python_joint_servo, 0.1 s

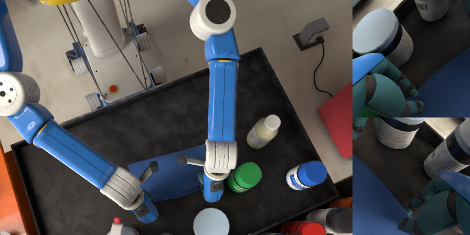R joints 68 24 -64 45 68 -63 34, 707 -80 933, -34 10 -93, 94 4 -34, 0, tips 15 34 125, 17 56 126, 6 44 69. L joints 73 19 -70 31 80 -59 19, 724 81 933, -35 -6 -94, -93 15 34, 1, tips 15 -35 124, 16 -58 125, 6 -43 69. Torso joints 723. Base. Camera 800 -41 2013, -25 11 -96, 39 92 1
right.servo_j([1.182, 0.414, -1.115, 0.791, 1.190, -1.096, 0.602])
right.gripper.move(0.000)
right.move_thumb(0.015, 0.034, 0.125)
right.move_index(0.017, 0.056, 0.126)
right.move_middle(0.006, 0.044, 0.069)
left.servo_j([1.267, 0.330, -1.227, 0.549, 1.401, -1.024, 0.339])
left.gripper.move(0.001)
left.move_thumb(0.015, -0.035, 0.124)
left.move_index(0.016, -0.058, 0.125)
left.move_middle(0.006, -0.043, 0.069)
torso.move(0.723)
base.move(0.000, 0.000, 0.000)

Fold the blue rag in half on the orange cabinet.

right.servo_j([1.181, 0.414, -1.116, 0.793, 1.188, -1.096, 0.601])
right.gripper.move(0.016)
right.move_thumb(0.016, 0.026, 0.124)
right.move_index(0.015, 0.069, 0.125)
right.move_middle(0.006, 0.043, 0.074)
left.servo_j([1.266, 0.330, -1.226, 0.551, 1.403, -1.026, 0.330])
left.gripper.move(0.014)
left.move_thumb(0.015, -0.026, 0.124)
left.move_index(0.015, -0.067, 0.125)
left.move_middle(0.006, -0.043, 0.071)
